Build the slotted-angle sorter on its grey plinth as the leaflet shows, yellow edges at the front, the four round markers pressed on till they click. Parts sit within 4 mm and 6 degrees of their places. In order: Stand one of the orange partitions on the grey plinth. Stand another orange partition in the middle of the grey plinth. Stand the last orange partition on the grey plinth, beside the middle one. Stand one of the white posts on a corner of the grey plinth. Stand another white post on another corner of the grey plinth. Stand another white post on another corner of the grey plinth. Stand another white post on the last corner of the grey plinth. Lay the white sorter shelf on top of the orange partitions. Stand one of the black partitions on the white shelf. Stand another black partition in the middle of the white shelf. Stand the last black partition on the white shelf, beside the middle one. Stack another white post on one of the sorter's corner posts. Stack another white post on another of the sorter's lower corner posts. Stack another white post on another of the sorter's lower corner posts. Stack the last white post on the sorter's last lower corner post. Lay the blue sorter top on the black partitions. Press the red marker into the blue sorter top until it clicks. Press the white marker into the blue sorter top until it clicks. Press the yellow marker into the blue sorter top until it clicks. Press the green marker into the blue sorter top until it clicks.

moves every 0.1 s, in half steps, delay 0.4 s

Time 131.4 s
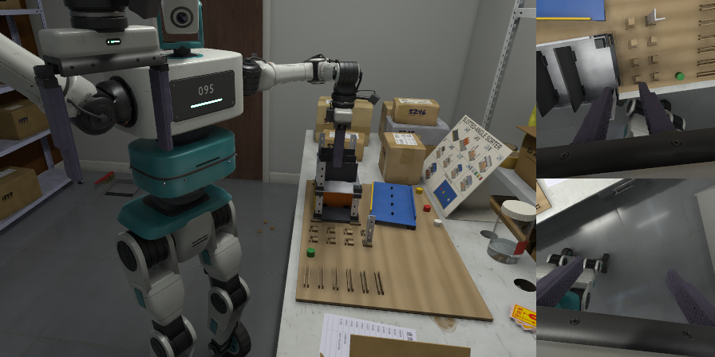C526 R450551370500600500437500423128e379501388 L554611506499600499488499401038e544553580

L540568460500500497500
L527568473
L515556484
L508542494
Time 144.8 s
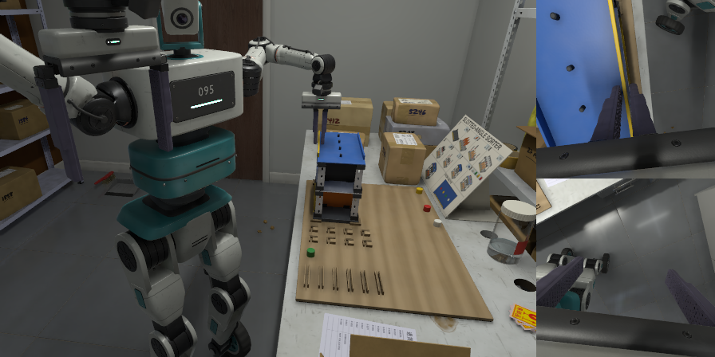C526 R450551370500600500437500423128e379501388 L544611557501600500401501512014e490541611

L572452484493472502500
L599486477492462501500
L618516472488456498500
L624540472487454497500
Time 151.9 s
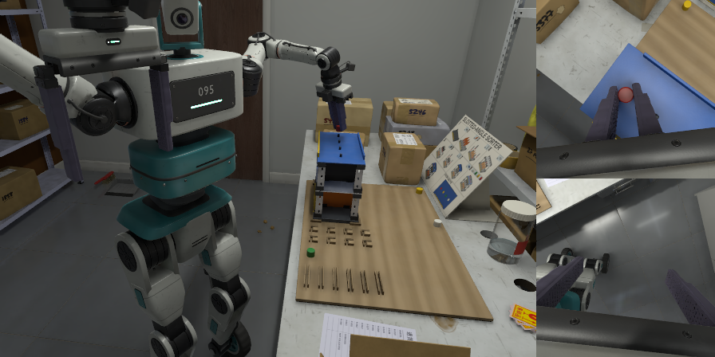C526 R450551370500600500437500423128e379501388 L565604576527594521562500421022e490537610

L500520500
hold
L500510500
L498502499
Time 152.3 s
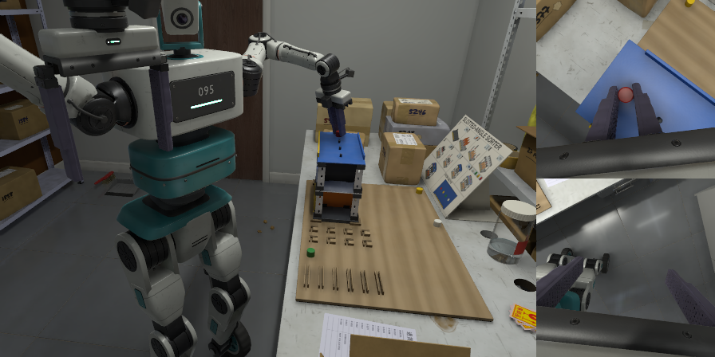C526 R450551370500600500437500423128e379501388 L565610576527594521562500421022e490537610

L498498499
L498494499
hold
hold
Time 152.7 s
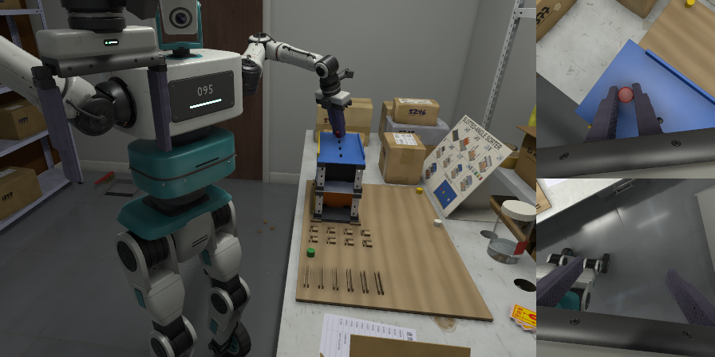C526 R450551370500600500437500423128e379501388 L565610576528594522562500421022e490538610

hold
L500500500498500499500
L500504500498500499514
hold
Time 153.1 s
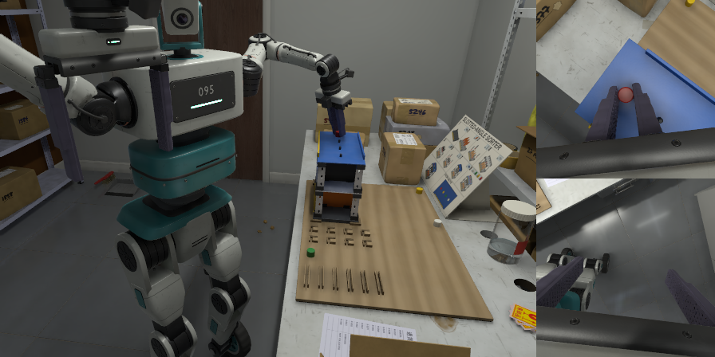C526 R450551370500600500437500423128e379501388 L565609576527594521562500421022e490538610

hold
hold
hold
hold
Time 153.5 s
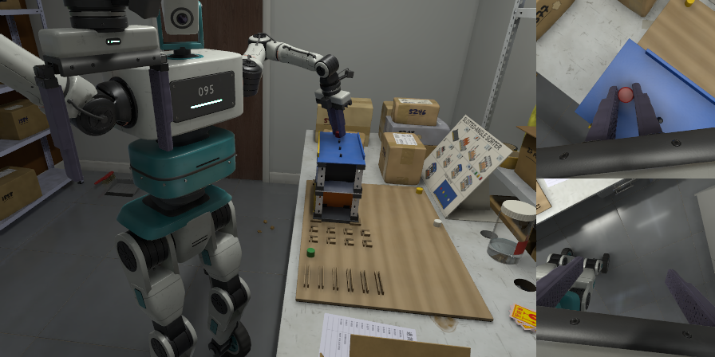C526 R450551370500600500437500423128e379501388 L565610576527594521562499421022e490538610

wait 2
L500480500
L501458498500502500505
L510440490500504500500
L524436481500506500500e534508497
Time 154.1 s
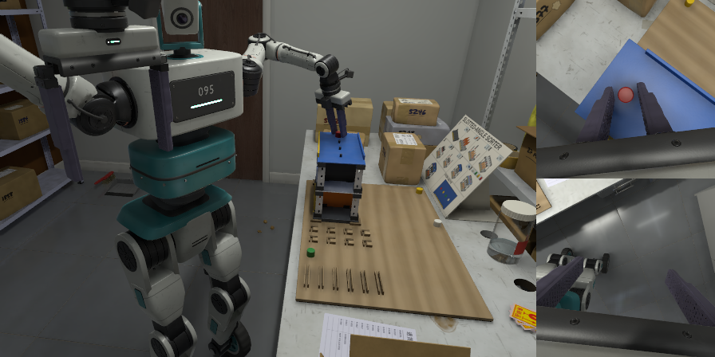C526 R450551370500600500437500423128e379501388 L565610576527594521562499421036e490538610

L543458466500512500500
L563486451502518501497
L580520436502522501500
L591544427500524500500
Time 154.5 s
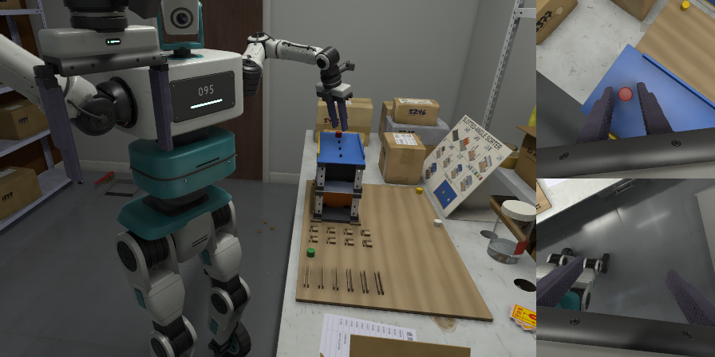C526 R450551370500600500437500423128e379501388 L566602576528594520561499420036e490537610

L591560427500526497507
L589568428500526497500
L587572432500526497500
L584576432500524497500
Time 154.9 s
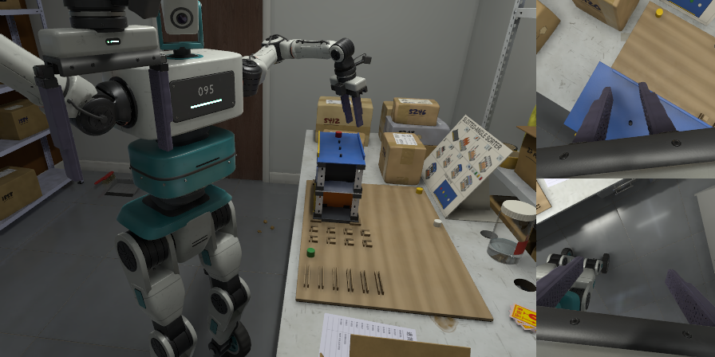C526 R450551370500600500437500423128e379501388 L579598565529594517550500414041e506540607

L584578432500524497500
L586576433500524497500
L583574433500524497500
L580574436500524497500
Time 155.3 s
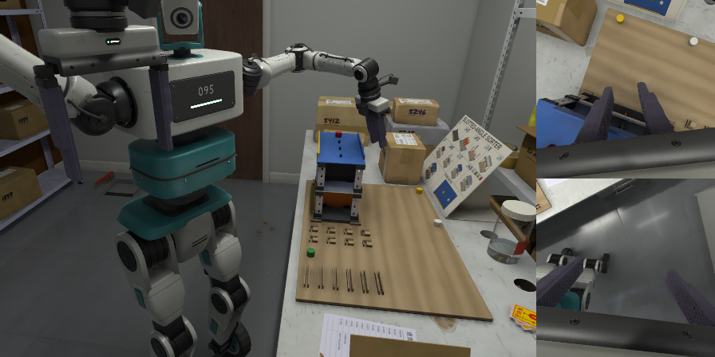C526 R450551370500600500437500423128e379501388 L598612549532594511533500406038e526547598

L576572438500524497500e548540428
L572568443500522497500
L570562446500520497500
L563562451500518497500
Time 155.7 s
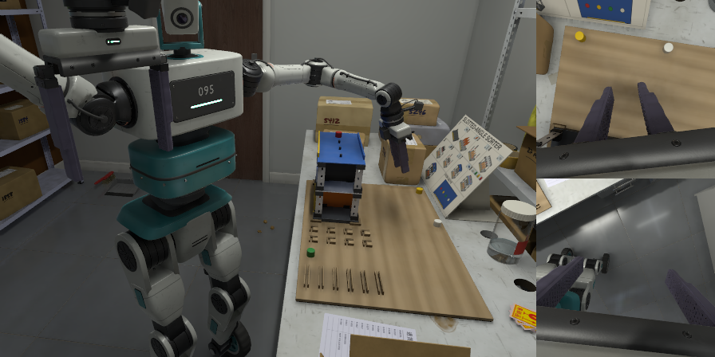C526 R450551370500600500437500423128e379501388 L615628534533594505516500401038e541557584

L559558456500516497500
L553554461501514496500
L540544470501510496500
L527532483500506497500
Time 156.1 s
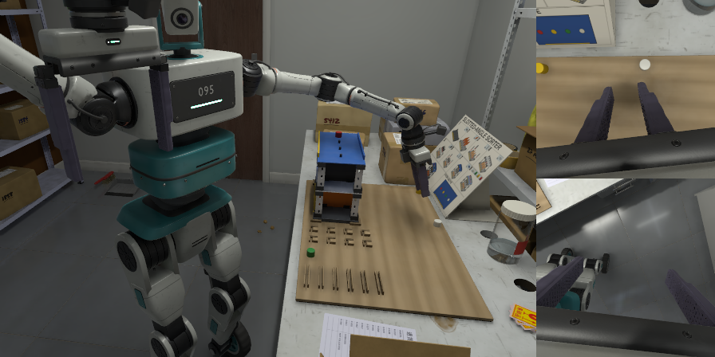C526 R450551370500600500437500423128e379501388 L631643521533594500500500400038e550566567

L515516494500504497500
hold
L500500503501500498500
hold
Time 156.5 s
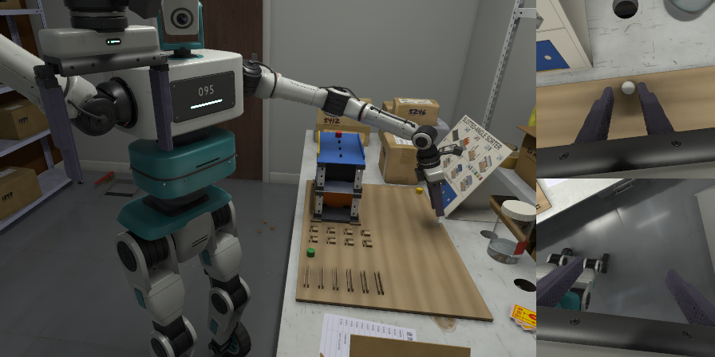C526 R450551370500600500437500423128e379501388 L641655512533594496489500401038e554574549

L500504500
L501516498
L500530500
L500536500
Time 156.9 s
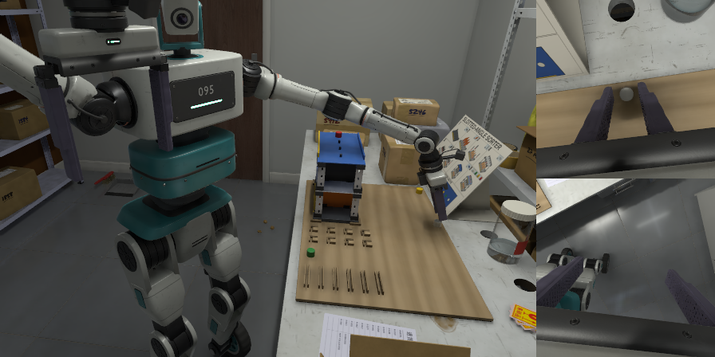C526 R450551370500600500437500423128e379501388 L643657511534594496488500401038e554575546

L502532501500500500462
L500518500
hold
hold
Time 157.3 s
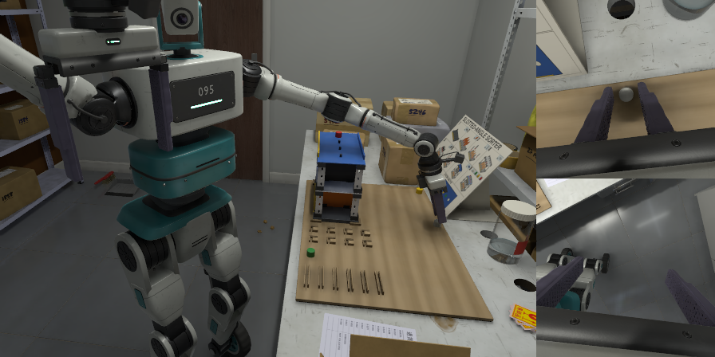C526 R450551370500600500437500423128e379501388 L643661511534594496488500401038e554576544

L500500500
hold
hold
hold
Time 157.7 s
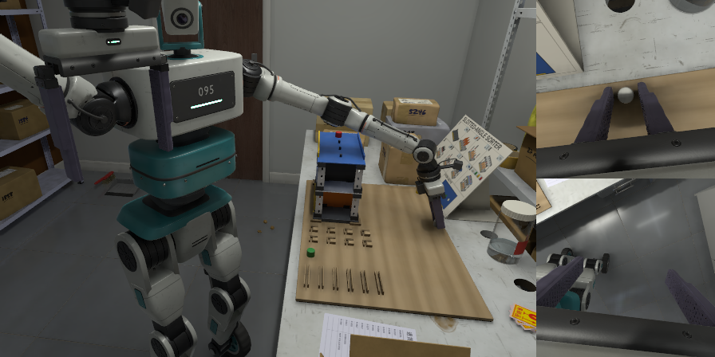C526 R450551370500600500437500423128e379501388 L643665511534594496488500401038e554578542

L500480500
L498454499
L493422502500498500500
L485400503e503450559
L472386506499496502500
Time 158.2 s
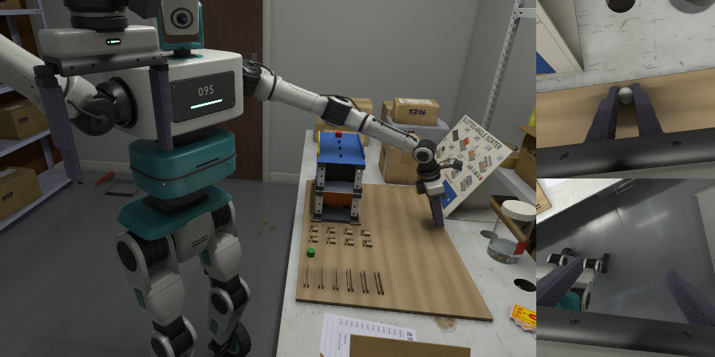C526 R450551370500600500437500423128e379501388 L643665511534594496488500401023e554578542

L458384507500492503500
L443390510500490503500
L430398513500488503500
L415410516500484503500
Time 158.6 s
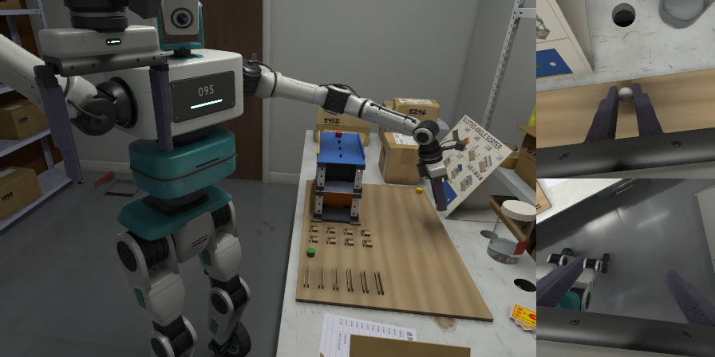C526 R450551370500600500437500423128e379501388 L641646512535594496489500401023e554571552

L404420517500482503500
L395434518500482503500
L388444520500480503500
L383454520500478503500
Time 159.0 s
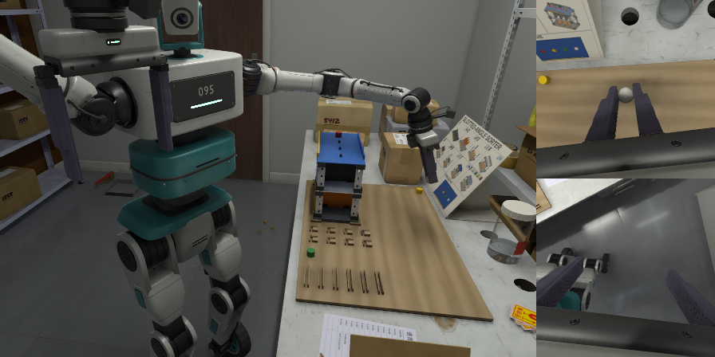C526 R450551370500600500437500423128e379501388 L628623514535594499497500400023e551562566

L381462519500478503500
L384468519500480503500
L388472520499480504500
L394476519499480504500
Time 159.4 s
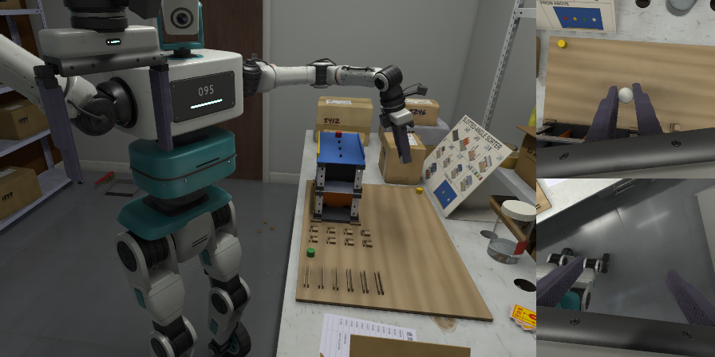C526 R450551370500600500437500423128e379501388 L605609519536593504512500401023e544556579

L401482517500482503500
L408492515500482503500
L420502512500484503500
L446514510500490503500
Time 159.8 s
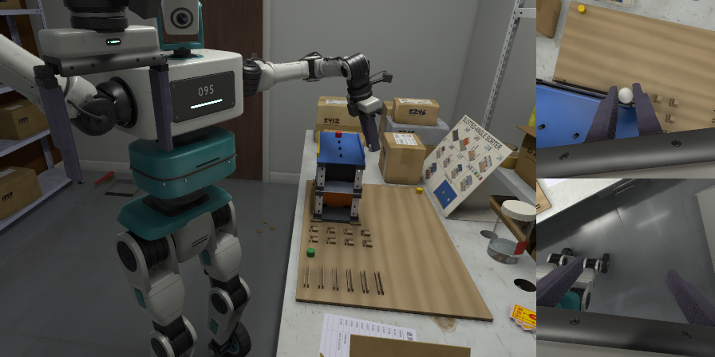C526 R450551370500600500437500423128e379501388 L580602523534594509527499404023e538552588

L471522504
L486516501500498503500
L496506499
hold
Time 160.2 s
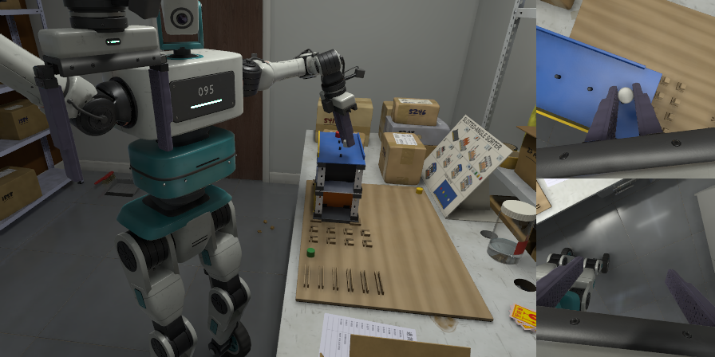C526 R450551370500600500437500423128e379501388 L562601526533594513538499407023e534550591

hold
L502514501
L502526501501500498500
L502526501
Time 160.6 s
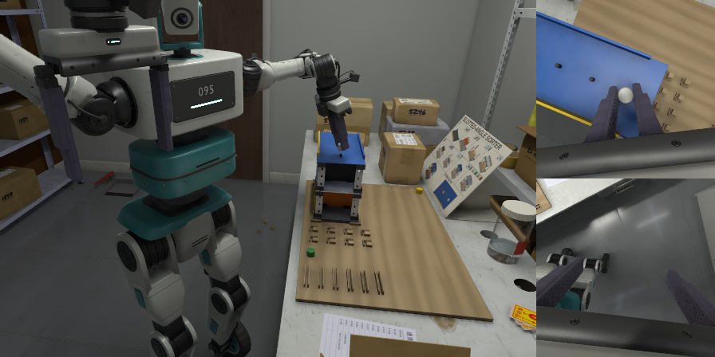C526 R450551370500600500437500423128e379501388 L559603527532594513539500408023e533550592

L500522500
L502524501
L502528501
L502520501
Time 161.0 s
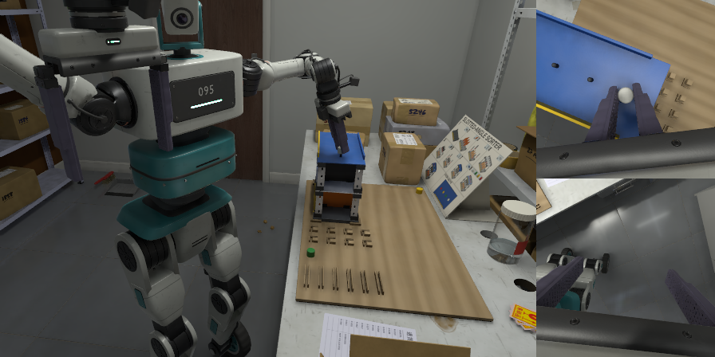C526 R450551370500600500437500423128e379501388 L559606527532594514539500408023e533550592

hold
L500512500
L500504500
L500498500
